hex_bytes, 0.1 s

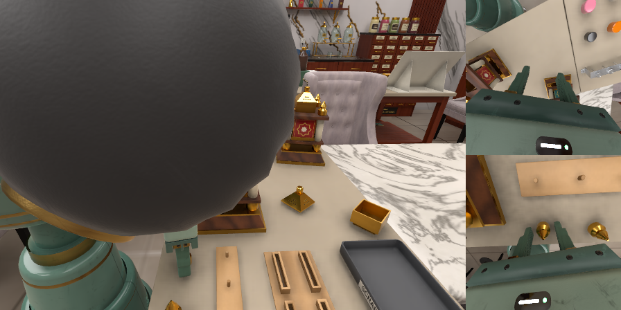R -83 370 331, 0 100 0, 24 0 -97, 44. L -13 135 770, 0 100 0, 52 0 86, 54. Base. Camera 386, 1 44 90, 100 -2 0

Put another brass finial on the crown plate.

8008008008008008009AA800800800800800800834800800800
